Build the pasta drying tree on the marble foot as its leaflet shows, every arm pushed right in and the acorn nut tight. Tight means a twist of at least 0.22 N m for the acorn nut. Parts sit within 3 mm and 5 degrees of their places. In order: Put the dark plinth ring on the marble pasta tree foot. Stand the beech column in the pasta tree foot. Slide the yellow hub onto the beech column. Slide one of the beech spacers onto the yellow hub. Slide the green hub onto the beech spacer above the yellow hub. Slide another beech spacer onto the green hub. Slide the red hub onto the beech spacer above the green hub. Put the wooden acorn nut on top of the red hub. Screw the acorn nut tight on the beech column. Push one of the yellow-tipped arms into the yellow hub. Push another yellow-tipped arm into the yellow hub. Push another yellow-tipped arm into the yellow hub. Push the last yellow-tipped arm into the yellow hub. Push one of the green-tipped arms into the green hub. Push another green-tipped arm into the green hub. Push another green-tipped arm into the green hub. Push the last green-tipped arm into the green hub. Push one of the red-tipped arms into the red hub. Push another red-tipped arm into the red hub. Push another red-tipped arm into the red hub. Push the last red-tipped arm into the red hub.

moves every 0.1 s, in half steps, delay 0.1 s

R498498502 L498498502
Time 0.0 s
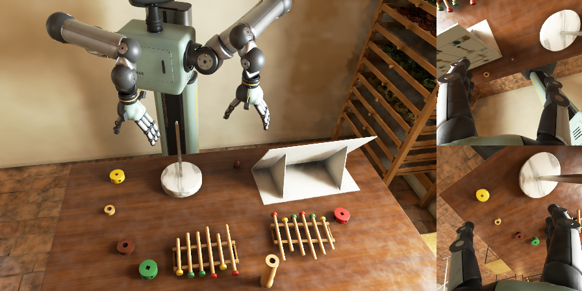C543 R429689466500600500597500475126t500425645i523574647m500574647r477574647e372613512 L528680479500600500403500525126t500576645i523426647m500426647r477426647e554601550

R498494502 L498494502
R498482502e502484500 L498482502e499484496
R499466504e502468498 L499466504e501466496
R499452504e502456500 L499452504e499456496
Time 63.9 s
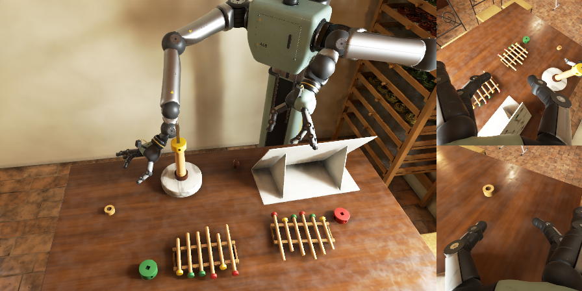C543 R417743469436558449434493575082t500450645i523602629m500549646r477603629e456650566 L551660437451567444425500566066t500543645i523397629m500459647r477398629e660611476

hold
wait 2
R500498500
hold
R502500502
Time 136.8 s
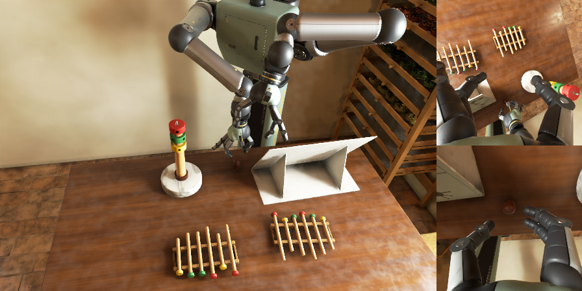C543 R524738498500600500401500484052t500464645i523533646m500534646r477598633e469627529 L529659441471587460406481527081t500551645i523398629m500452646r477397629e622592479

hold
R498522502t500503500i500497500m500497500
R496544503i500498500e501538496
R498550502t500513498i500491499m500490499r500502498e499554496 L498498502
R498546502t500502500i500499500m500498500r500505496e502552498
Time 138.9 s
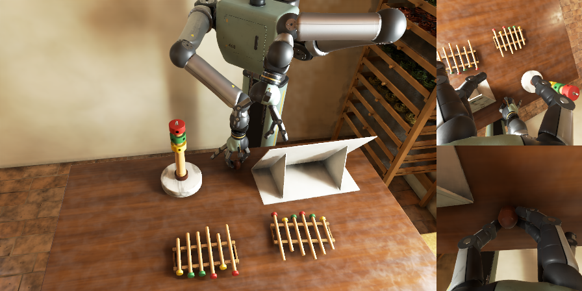C543 R524753498500600500401500484022t500478645i523519647m500518648r477602629e468643529 L529659441471587460406481527081t500551645i523398629m500452646r477397629e622592479

Rt500511496i500492496m500491496r500497502
Rt500521491i500484493m500483493r500494505
R498496502t500528487i500479491m500479491r500494505e500506500
R500482502r500494505e491506504
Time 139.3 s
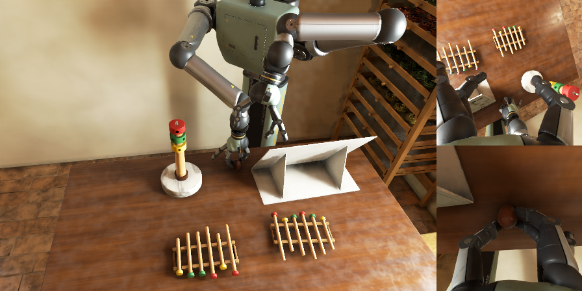C543 R524753498500600500401500484017t500480644i523517646m500515646r477598633e468644529 L529659441471587460406481527081t500551645i523398629m500452646r477397629e622592479

R501466504i500478491m500480491r500494505e490496502
R499456504r500493505
R498452502r500493504
R498456502r500493504e498464498
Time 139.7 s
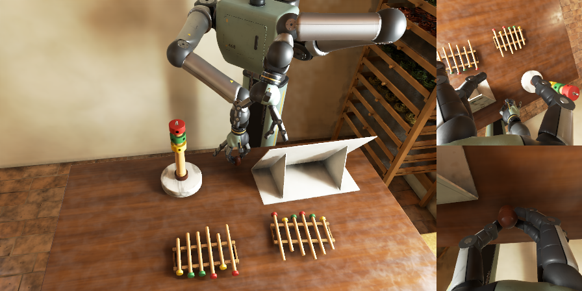C543 R524745498500600499401500485017t500481644i523517646m500515646r477590639e465641530 L529659441471587460406481527081t500551645i523398629m500452646r477397629e622592479

R500466502r500493504e503468495
R500480502r500493504
Rr500493504
Rr500494503
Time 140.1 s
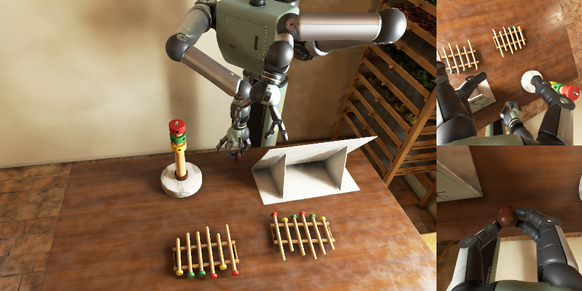C543 R524740498500600500401500484017t500481644i523517646m500515646r477582643e465636530 L529659441471587460406481527081t500551645i523398629m500452646r477397629e622592479

hold
R499494504
R489476508500498500500
R476454513
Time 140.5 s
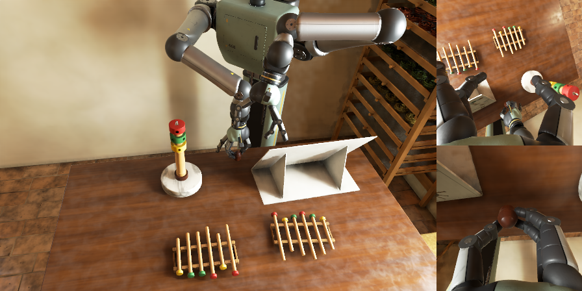C543 R523738498500600500401500484017t500481644i523517646m500515646r477579645e464635530 L529659441471587460406481527081t500551645i523398629m500452646r477397629e622592479

R463430518500496500500
R453414521e458422523
R447402523500496500500e455410531
R445398521502494500500e457402541
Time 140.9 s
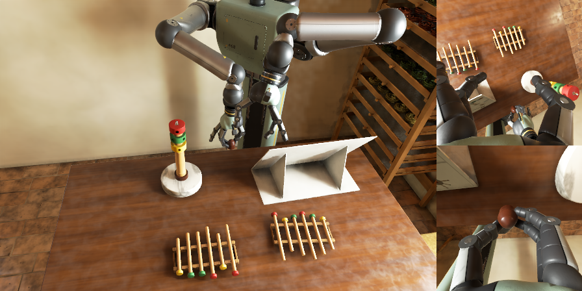C543 R513721502500600499402500482017t500481644i523517646m500515646r477579645e454620535 L528659441471587460406481527081t500551645i523398629m500452646r477397629e622592479

R443398519502494500500e461402549
R442396515500494500500e459416553
R442400514502494500500e460434555
R436400508502494500500e469424561
